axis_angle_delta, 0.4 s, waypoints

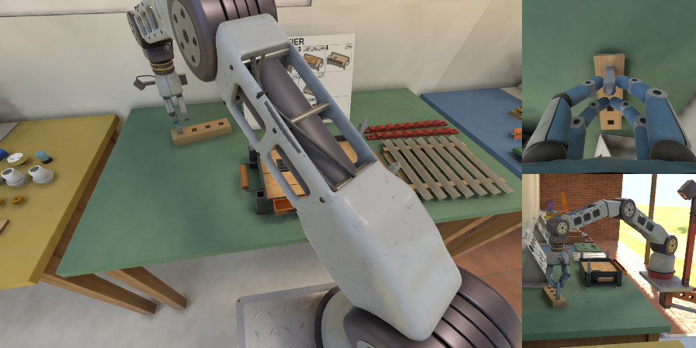R 945 368 96, 0 0 -100, 97 24 0, 14, tips 18 -14 147, 18 16 147, -18 8 147, -18 -6 147. Base. Camera 308 179 503, 65 -9 -76, -14 -99 0

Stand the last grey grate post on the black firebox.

position: 0.0 0.0 0.0; gripper: 0.0; thumb: 0.0 1.7 -0.8; index: 0.0 -2.5 -1.1; middle: 0.0 -2.2 -1.3; ring: 0.0 2.3 -1.4
base: 0.0 0.0 0.0
